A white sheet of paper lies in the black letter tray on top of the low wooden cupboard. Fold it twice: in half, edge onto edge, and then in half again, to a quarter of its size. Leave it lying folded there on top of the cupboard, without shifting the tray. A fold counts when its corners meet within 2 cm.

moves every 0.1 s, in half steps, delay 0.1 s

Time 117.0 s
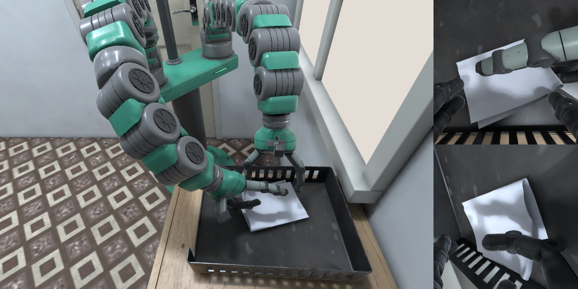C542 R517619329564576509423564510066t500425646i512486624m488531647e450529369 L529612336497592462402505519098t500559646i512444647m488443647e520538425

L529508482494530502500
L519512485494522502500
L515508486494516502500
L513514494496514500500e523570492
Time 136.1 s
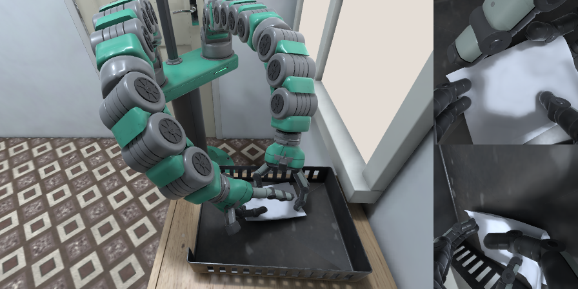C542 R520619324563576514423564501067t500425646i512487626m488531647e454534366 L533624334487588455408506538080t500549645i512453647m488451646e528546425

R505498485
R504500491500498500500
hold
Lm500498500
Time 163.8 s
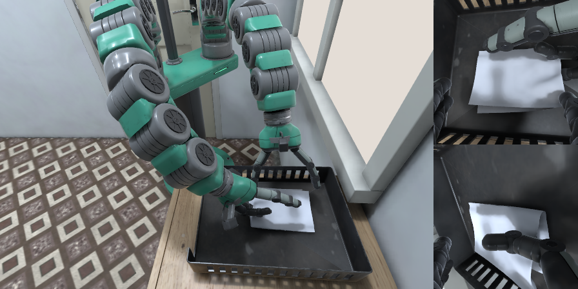C542 R522618323565576502426564519066t500426646i512486625m488531647e454531369 L535609335512587453402520511126t500572646i512429647m488429647e515533428

hold
Rt500499500
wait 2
R500496500498500501500
R500492500
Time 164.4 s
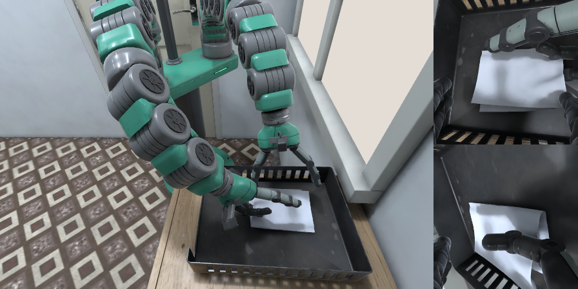C542 R522618323565576502426564519067t500425646i512486625m488531647e454531369 L535609335514587453403521510126t500572646i512429647m488429647e513533428

R500490500498502501500 L501502497
R500490500498502501500
R500490500497500499500
R498492501497500499500 L502500499
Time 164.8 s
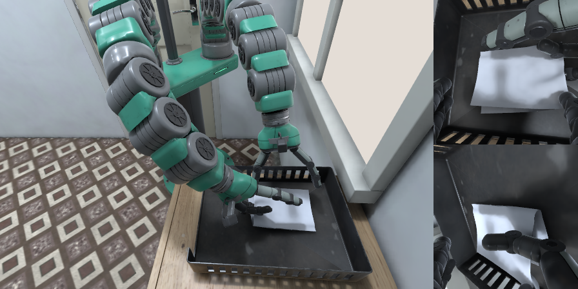C542 R522616323565576500425564519067t500425646i512486625m488531647e454529370 L535609335514587453403521510126t500572646i512429647m488429647e513533428

R499494503498500501500
R501494502498500501500 L500502500
R500496500
hold
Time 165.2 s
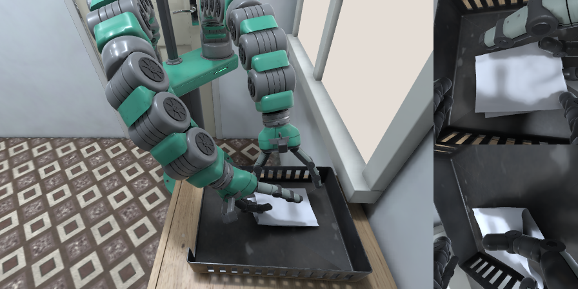C542 R522614323565576499425564518067t500425646i512486625m488531647e454527371 L535610335514587453403521510126t500572646i512429647m488429647e513534428

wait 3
Ri500508509
Ri500514511
Ri500514511
Ri500516510
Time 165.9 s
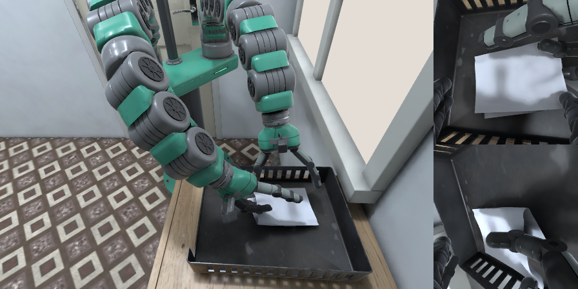C542 R522614323565576499425564518069t500425646i512491631m488531647e453527371 L535610335514587453403521510126t500572646i512429647m488429647e513534428

Ri500516509
Rt500499500i500516508
Rt500499499i500513506
Rt500498499i500510505
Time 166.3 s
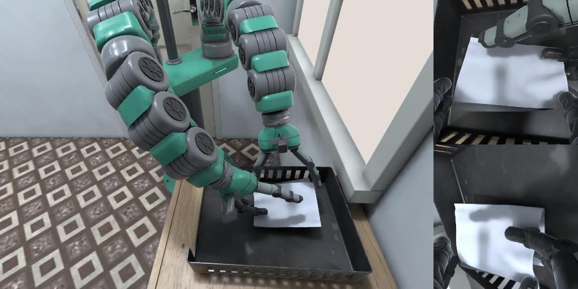C542 R522614323565576499425564518079t500425646i512509642m488532647e453527371 L535610335514587453403521510126t500572646i512429647m488429647e513534428

Rt500499499
hold
hold
Ri500501500
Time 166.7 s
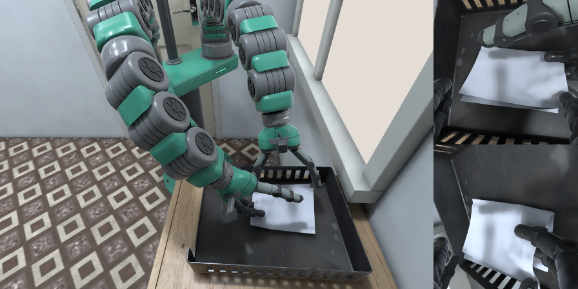C542 R522614323565576499425564518085t500423645i512518647m488532647e453527371 L535610335514587453403521510126t500572646i512429647m488429647e513533428

hold
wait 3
L502504499
L503510498499502498500
L505514497499504498500
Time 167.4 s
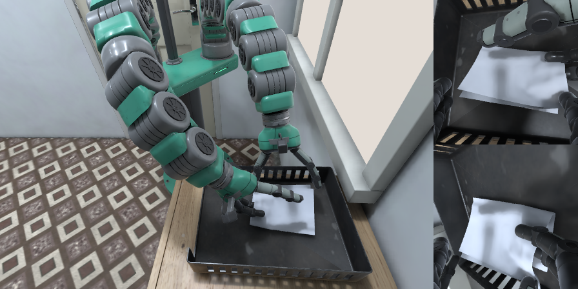C542 R522614323565576499425564518085t500423645i512519647m488532647e453527371 L536610335514587453403521510126t500572646i512429647m488429647e513534428

L503514498501504497500
L503512498
L500512500498500497500
L500512500
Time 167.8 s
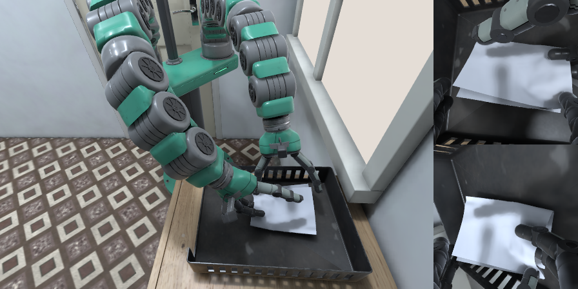C542 R522614323565576499425564518085t500423645i512519647m488532647e453527371 L536613334514587453403523512126t500573646i512429647m488429647e514536427

L499512498501500497500
L502506499501500497500t500499499
L500502500
hold
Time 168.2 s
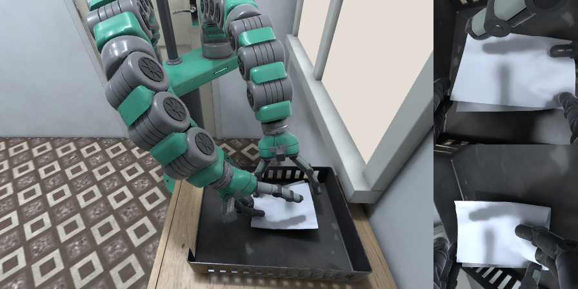C542 R522614323565576499425564518085t500423645i512519647m488532647e453527371 L536615334516587453404524512126t500572646i512429647m488429647e513537427

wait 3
Lt500500501
hold
L500500500499500498500
L500502500500500496500
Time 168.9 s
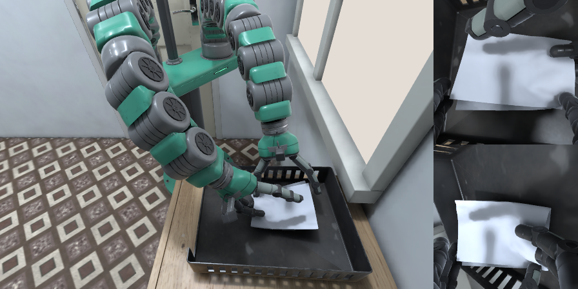C542 R522614323565576499425564518085t500423645i512519647m488532647e453527371 L536615334516586452404524512126t500572645i512429647m488429647e513537427

L498504501500500496500
hold
hold
hold
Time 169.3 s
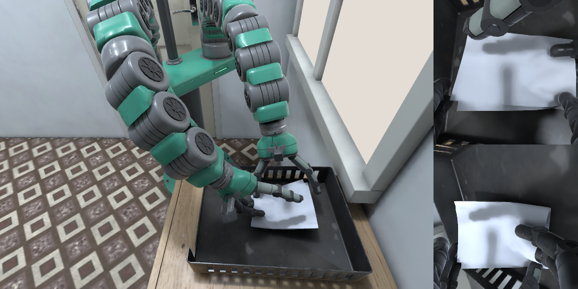C542 R522614323565576499425564518085t500423645i512519647m488532647e453527371 L536615334518586452404527512126t500572646i512429647m488429647e512536427

hold
L500502500t500501500
hold
L501502502
hold
Lt500500499
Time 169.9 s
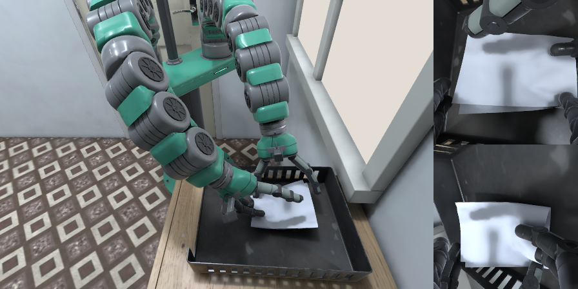C542 R522614323565576499425564517085t500423645i512519647m488532647e453527371 L536616335518586452404527512126t500573646i512429647m488429647e512536427

Lt500499499
hold
hold
hold
R500502500 L503492501499500503500
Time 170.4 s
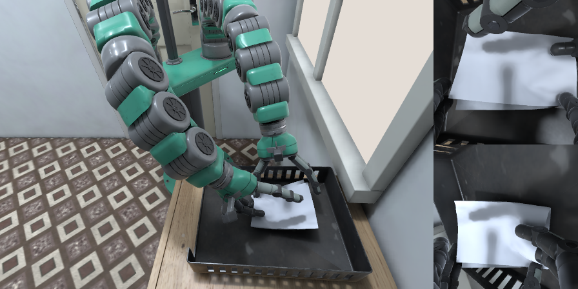C542 R522614323565576499425564518085t500423645i512519647m488532647e453527371 L536616335518586452404527512126t500572645i512429647m488429647e512536427

R500506500 L506484501502500506500t500500501
R501508502 L508480502501498509500
R501508502 L508480502501500509500
R500508500 L508478502501500509500
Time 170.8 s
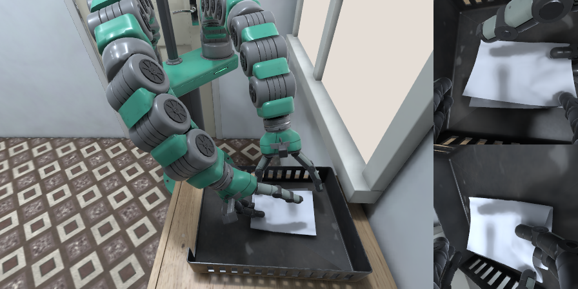C542 R522615323565576499425564518085t500423645i512519647m488532647e454527371 L537613335514587453403522512126t500572645i512429647m488429647e514535428

R500506500 L508480502500500507500
R500504500 L504488502500500504500
hold
hold
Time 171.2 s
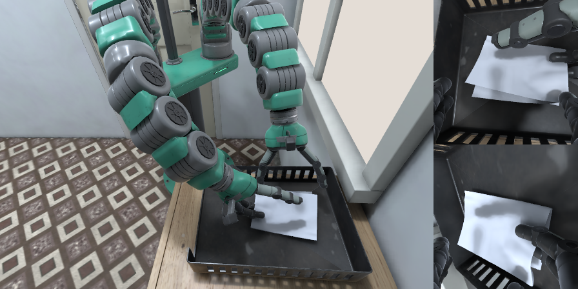C542 R523617323565576499425564518085t500423645i512519647m488532647e454528371 L538609336510588453402518512126t500572646i512429647m488429647e517533429

hold
hold
L499500498
L499498498
hold
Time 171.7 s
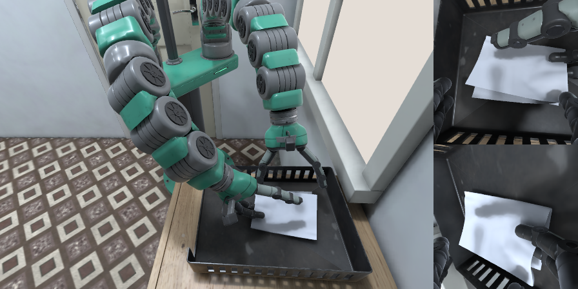C542 R523617323565576499425564518085t500423645i512519647m488532647e454528371 L538609335510588453402518512126t500572646i512429647m488429647e517534428

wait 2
Ri500484495
Ri500482493
Ri500482492
Ri500483491
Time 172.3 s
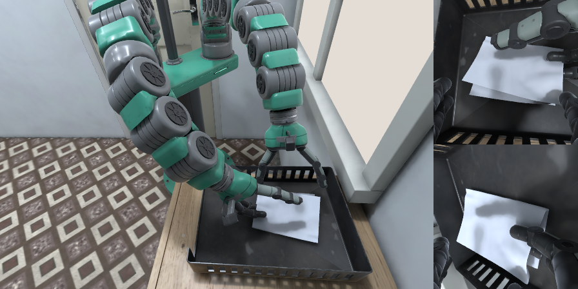C542 R523617323565576499425564518080t500423645i512509643m488532647e454528371 L538609335510588453402518512126t500572646i512429647m488429647e517534428

Ri500486491
Ri500489491
Ri500493493
Ri500496494
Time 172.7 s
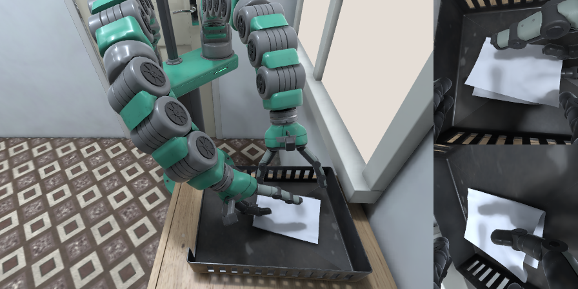C542 R523617323565576499425564518071t500423645i512491633m488531647e454528371 L538609335510588453402518512126t500572646i512429647m488429647e517534428

Ri500497495
hold
hold
R496504500
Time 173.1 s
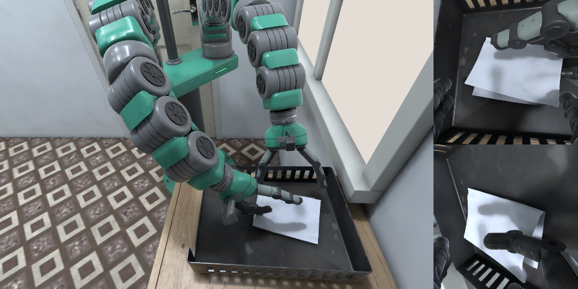C542 R523617323565576499425564518069t500423645i512487626m488531647e454528371 L538609335510588453402518512126t500572646i512429647m488429647e517534428

R491506501
R485504502t500501500
R482502505t500502501
R477500505
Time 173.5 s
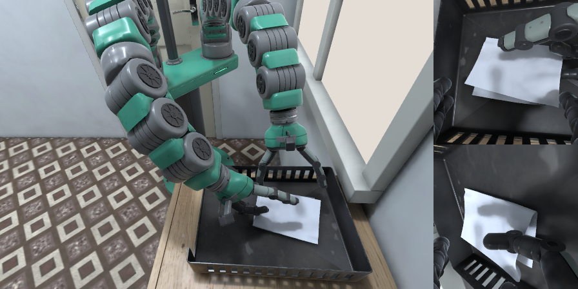C542 R520617324565576499425564518068t500424645i512487626m488531647e452528371 L538609335510588453402518512126t500572646i512429647m488429647e517534428

R476498503501498502500t500502501
R473496503
R476496503
R484496501
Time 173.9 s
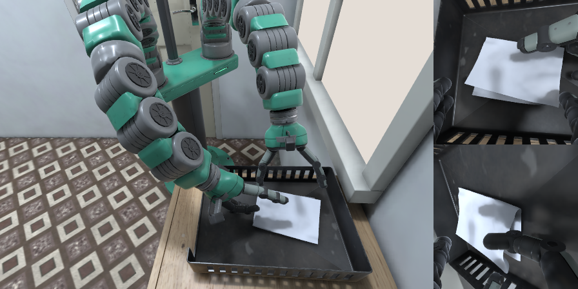C542 R515617325565576499425564517066t500426646i512487626m488531647e448527371 L538609335510588453402518512126t500572646i512429647m488429647e517534428

Rt500499499
Rt500498499
hold
R501500502498502501500 L501496502
R506500506492508503500 L505480516499502503500
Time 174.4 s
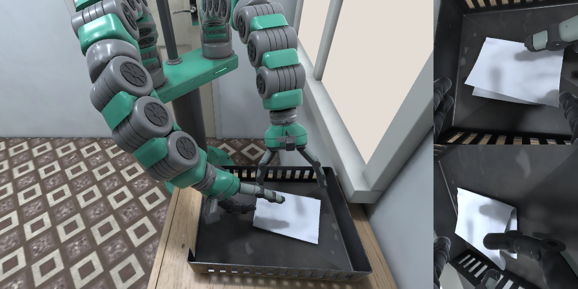C542 R514617325564576500425564517068t500424645i512487626m488531647e447526371 L538609335510588453402518512126t500572646i512429647m488429647e517534428

R512500511486514504500 L509464530500504504500
R514500515483516506500 L514454536502504506500
R514502515484516508500t500501500 L514452536502504506500
R515504516484516508500 L514452536503506508500
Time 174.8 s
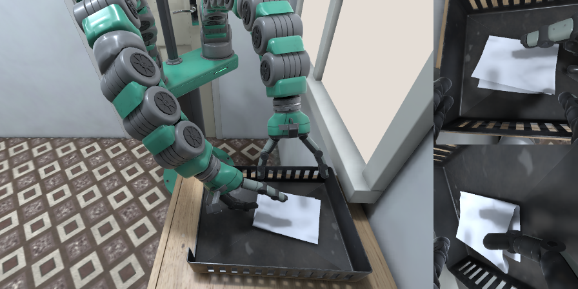C542 R515617326562577488425563518068t500424645i512487626m488531647e448522376 L540603340507588453402516514126t500572646i512429647m488429647e520526433

R513500513484516508500 L511458533
R508502509490512506500 L508470521502502503500
hold
hold
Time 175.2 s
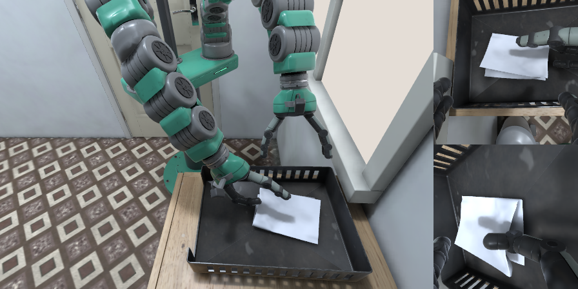C542 R518617328556578474424561520067t500425645i512487626m488531647e452519383 L542594347503588453402512517126t500572646i512429647m488429647e524517439

hold
Rt500497499i500506507
Rt500490496i500514511
Rt500487494i500515511
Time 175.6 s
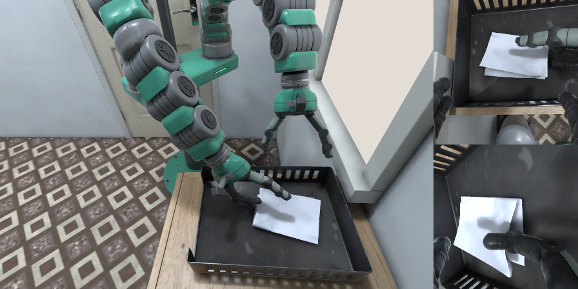C542 R518617328556579473423561520067t500425645i512487627m488531647e452518383 L542594347503589454402512517126t500572646i512429647m488429647e525517439

Rt500487493i500516509
Rt500488493i500517508
Rt500491494i500517508
Rt500493495i500518506
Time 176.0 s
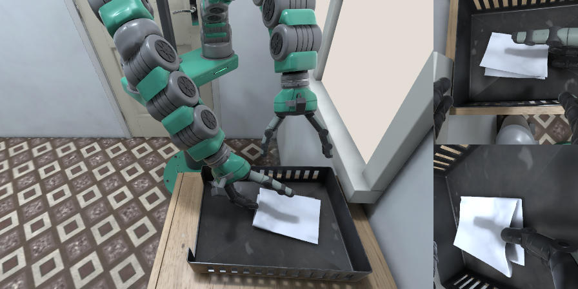C542 R518618328556579473423561520091t500410638i512505640m488531647e452518383 L542594347503589454402512517126t500572646i512429647m488429647e525517439

Rt500497498i500517505
Ri500516502
Ri500512501
hold
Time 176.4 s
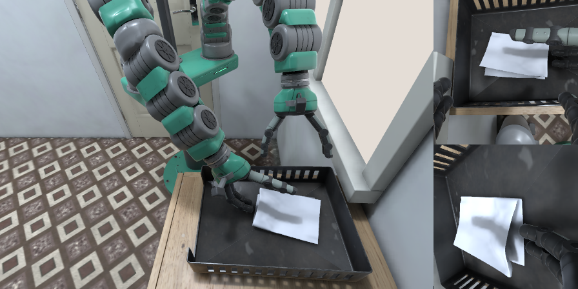C542 R518618328556579473423561520108t500404633i512525647m488531647e452518383 L542594347503589454402512517126t500572646i512429647m488429647e525517439

hold
R510500496
R521502492501498497500
R525504491
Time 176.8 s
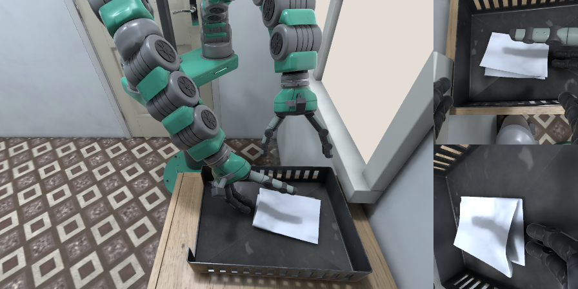C542 R519617328556579473423561520111t500404634i512532647m488531647e453518383 L542594347503589454402512517126t500572646i512429647m488429647e525517439

R522504491
R518504491
R515504493
R512506497
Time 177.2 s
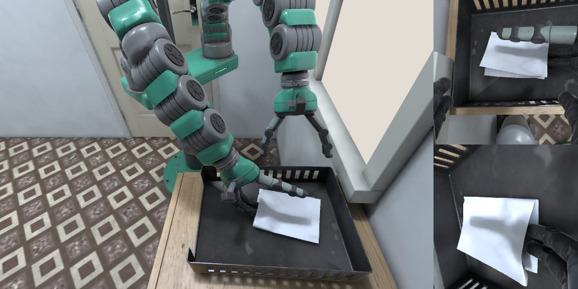C542 R523618326557578474424562520111t500404634i512533647m488531647e457521382 L542594347503589454402512517126t500572646i512429647m488429647e525517439

R506506498
hold
hold
hold
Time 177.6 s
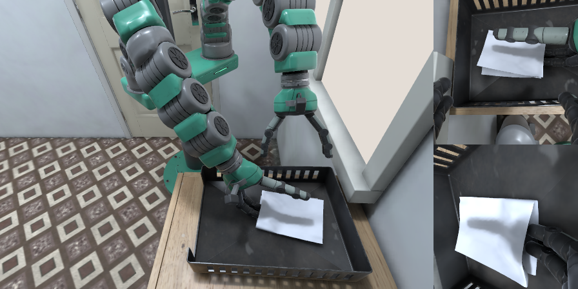C542 R525620325557578474424562520110t500404634i512533647m488530647e458522381 L542594347503589454402512517126t500572646i512429647m488429647e525517439

hold
R503502501
R503504501
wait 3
Rt500502501i500489500
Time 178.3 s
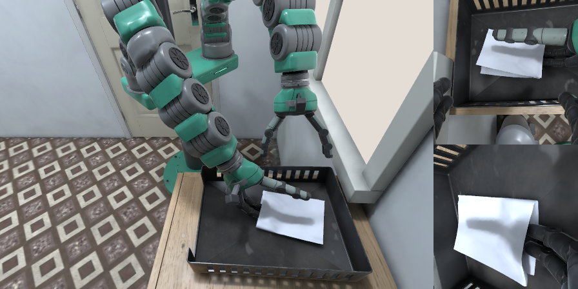C542 R525620326557578474424562520109t500404634i512532646m488529646e458522381 L542594347503589454402512517126t500572646i512429647m488429647e525517439

Rt500496497i500486499
Rt500495496i500484497
Rt500495496i500484496
Rt500499499i500485496
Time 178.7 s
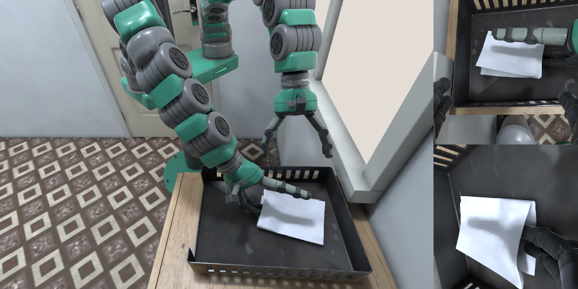C542 R525620326557578474424562520106t500401631i512519645m488529646e458522381 L542594347503589454402512517126t500572646i512429647m488429647e525517439

Ri500486496
Rt500500499i500487496
Rt500499499i500490497
Rt500498498i500493498
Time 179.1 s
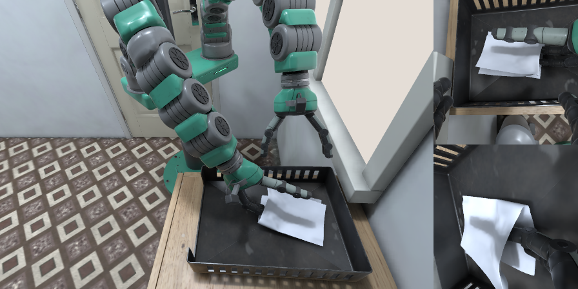C542 R525620326557578474424562520098t500401630i512503641m488529646e458522381 L542594347503589454402512517126t500572646i512429647m488429647e525517439

hold
hold
Rt500500501
R499500498t500501501
R497496499
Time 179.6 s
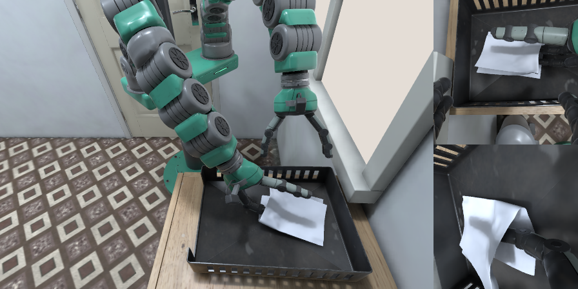C542 R525620326557578474424562520097t500399629i512498639m488529646e458522381 L542594347503589454402512517126t500572646i512429647m488429647e525517439

R492494498500496500500t500502501
R483496499500490500500t500502501
R476498496500486500500
R475500497500486500500
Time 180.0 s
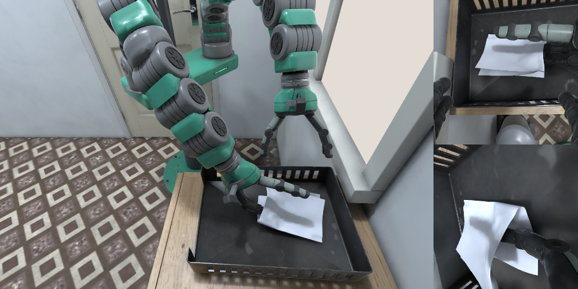C542 R523619325557578476423562517096t500401631i512498639m488530647e456522381 L542594347503589454402512517126t500572646i512429647m488429647e525517439

R475500494500486500500
R475500497500486500500t500500501
R475500497500486500500
R475500494500486500500t500499500
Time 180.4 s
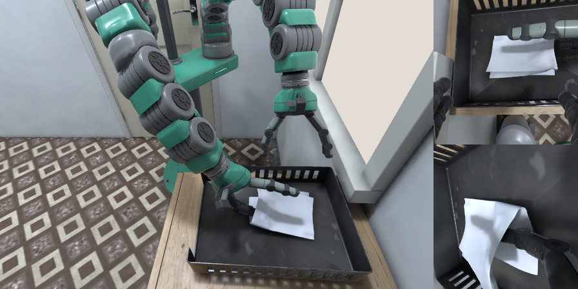C542 R518619325560578482422562509095t500402631i512498639m488530647e451523378 L542594347503589454402512517126t500572646i512429647m488429647e525517439

R481502496500488500500
R487506499t500499499
R493508500500498500500
R497506499
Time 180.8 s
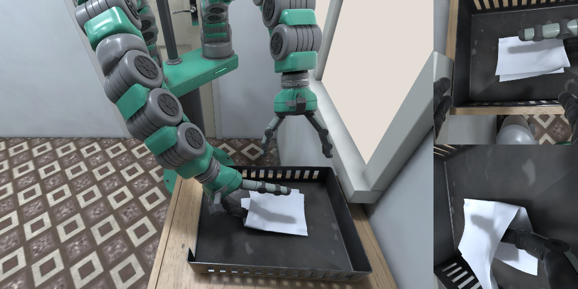C542 R514619324561578486421562503096t500401631i512498639m488530647e447524376 L542594347503589454402512517126t500572646i512429647m488429647e525517439

hold
hold
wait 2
L498530489493506500500
Rt500501500 L493562478483512499500
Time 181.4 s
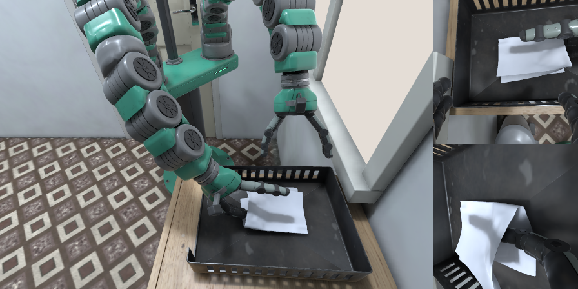C542 R514620324561578486421562503095t500401631i512498639m488528646e447524376 L542594347503589454402512517126t500572646i512429647m488429647e525517439

L491578475480516498500
L490572473480514498500
L493558474486508497500
L495546477
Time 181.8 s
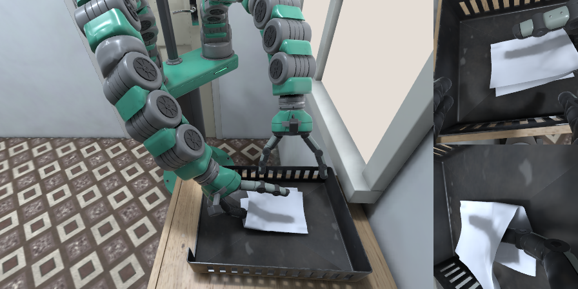C542 R514620324561578486421562503094t500402631i512498639m488528646e447524376 L540608341498582443404515524126t500572646i512429647m488429647e527526438

Rt500501501 L495538477
L498538478498500501500
L497532476
Rt500499500 L497524476
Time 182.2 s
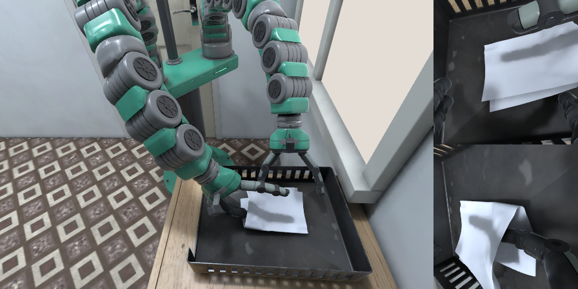C542 R514620324561578486421561503094t500402631i512498639m488528646e447524376 L539617337498581442405516525126t500572646i512429647m488429647e526535433

L496518479
L498516482
L500510488
L500510496
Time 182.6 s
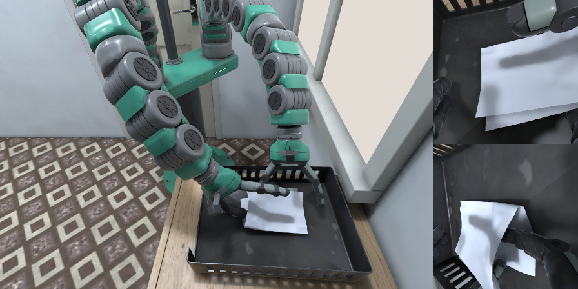C542 R514620324561578486421561503095t500401631i512498639m488528646e447524376 L539621332498581442405516525126t500572646i512429647m488429647e525541430

hold
L500508500
hold
hold
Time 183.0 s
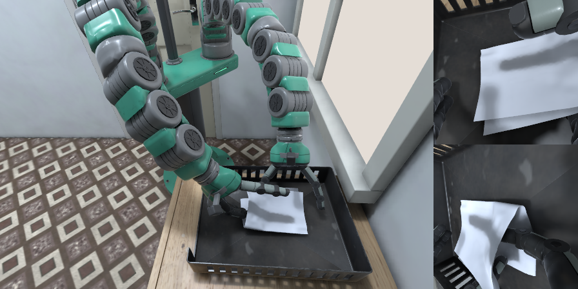C542 R514620324561578486421561503095t500401631i512498639m488528646e447524376 L539622331497581441404515525126t500573645i512429647m488429647e525542429

R500500500
R502494503503498501500 Lt500499500
R503488508504498500500
R502484511506500498500
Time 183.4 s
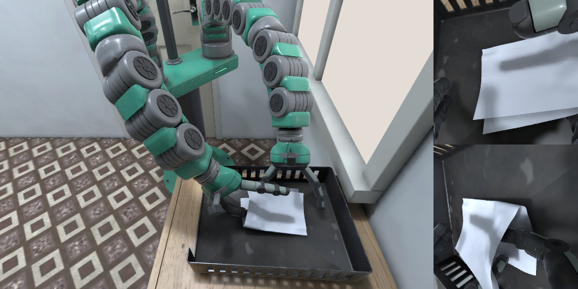C542 R514619325560579488421561503095t500401631i512498639m488530647e447524376 L539622331497581441404515525126t500573645i512429647m488429647e525543429

R502484511506500498500
R502482503509500499500 Lt500498501
R503482498509500499500
R503482493507500500500t500500499
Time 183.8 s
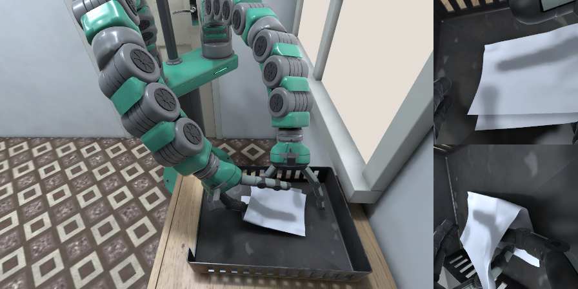C542 R514616326561579492422562506096t500401631i512498639m488531647e447522376 L539622331497581441404515525126t500573645i512429647m488429647e525543429

R501484490504498500500
R499484487
R498486485502500499500
Rt500500501 Lt500498501
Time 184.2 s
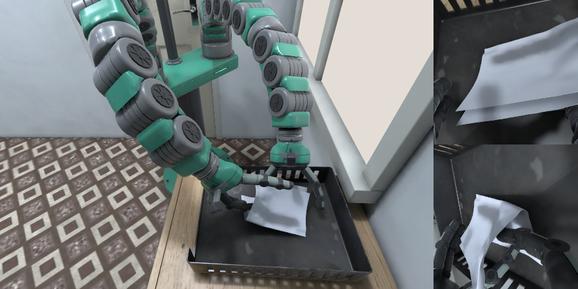C542 R514612324561579494422562507096t500402630i512498639m488531647e448521375 L539622331497581441404515525126t500573645i512429647m488429647e525543429

R499500498t500501502
Rt500500501
Rt500500499 Lt500497501
Rt500499499
